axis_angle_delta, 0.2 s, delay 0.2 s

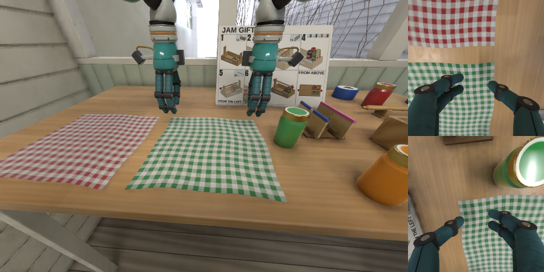R 568 -96 68, -1 0 -100, -100 3 1, 43, tips 0 -30 146, 12 30 147, -12 30 147. L 562 130 69, 0 0 -100, 100 -5 0, 43, tips 0 30 145, 12 -30 146, -12 -30 146. Base. Head 5 35. Camera 196 8 219, 81 7 -57, 9 -100 0

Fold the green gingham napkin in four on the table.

right position: 0.2 0.6 -0.7; rotation: 0.03 -0.04 1.00 1.0; gripper: 3.2; thumb: 0.0 0.5 -0.1; index: 0.0 -0.4 -0.1; middle: 0.0 -0.4 -0.1
left position: 0.6 0.6 -0.7; rotation: -0.02 -0.02 1.00 2.7; gripper: 2.0; thumb: 0.0 -1.1 -0.2; index: 0.0 0.9 -0.2; middle: 0.0 0.9 -0.2
base: 0.0 0.0 0.0
